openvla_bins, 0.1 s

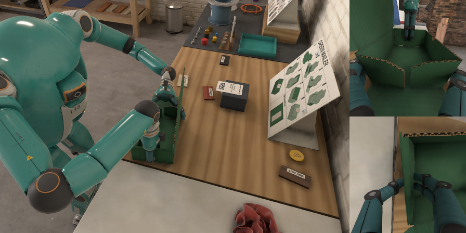R -77 134 870, 1 62 79, 12 -78 61, 16, tips 0 -15 144, 12 18 145, -12 18 146. L -53 -4 1017, -10 83 -54, -99 -8 7, 126, tips 0 90 135, 12 -90 137, -12 -89 137. Base. Camera 742, 1 -72 -70

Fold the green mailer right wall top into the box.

128 129 130 125 127 129 6 128 123 130 128 132 129 128 132 129 128 128 128 128 128 128 255 128 128 128 128 128 128 128 128 128 128 128 128
